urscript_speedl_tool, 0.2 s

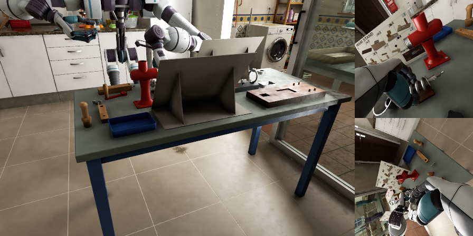R -408 121 1146, 93 0 38, 22 82 -53, 21, tips 21 39 153, 34 79 155, 8 81 154. L -85 388 1142, 0 100 0, -50 0 87, 32, tips 21 -33 153, 34 -85 155, 9 -85 154. Base. Camera 1230, 1 47 88, 100 -1 0

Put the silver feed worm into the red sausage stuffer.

speedl(in_tool([0.000, 0.000, 0.000, 0.00, 0.00, 0.00]), a=5) # right
rq_move(243) # right
set_thumb([0.000, 0.000, 0.000]) # right
set_index([0.000, 0.000, 0.000]) # right
set_middle([0.000, 0.000, 0.000]) # right
speedl(in_tool([-0.014, 0.022, -0.208, 0.01, 0.01, 0.04]), a=5) # left
rq_move(219) # left
set_thumb([0.000, 0.000, 0.000]) # left
set_index([0.000, 0.000, 0.000]) # left
set_middle([0.000, 0.000, 0.000]) # left
set_base([0.000, 0.000, 0.00])
